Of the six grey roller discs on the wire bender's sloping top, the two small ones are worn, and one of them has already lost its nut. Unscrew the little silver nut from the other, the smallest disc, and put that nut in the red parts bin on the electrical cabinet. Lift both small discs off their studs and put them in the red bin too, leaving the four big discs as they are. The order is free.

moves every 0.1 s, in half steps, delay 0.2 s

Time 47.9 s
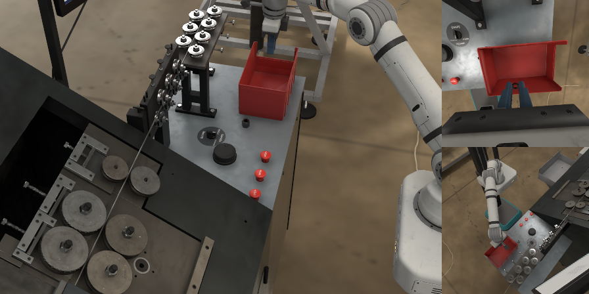C544 R539798662500600500524500597012e591721587

R513542495
R521570493
R527586491500502500500
R528598488
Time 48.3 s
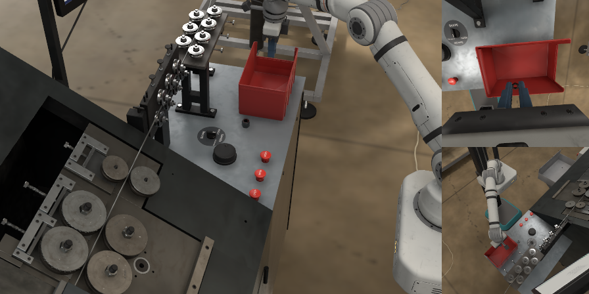C544 R541806661500600500524500597012e592721588

R524600490
R517600493
R510600498
R504592498
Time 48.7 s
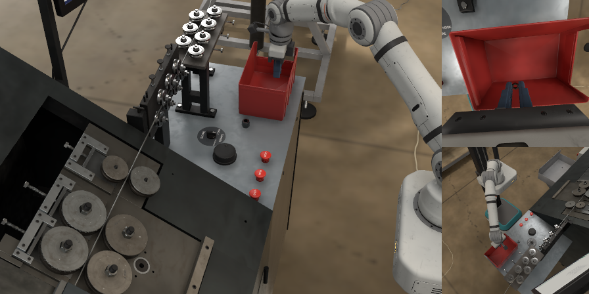C544 R546827659501600500524500597012e592726590

R502578499
R500554500
R501534502
R500516500
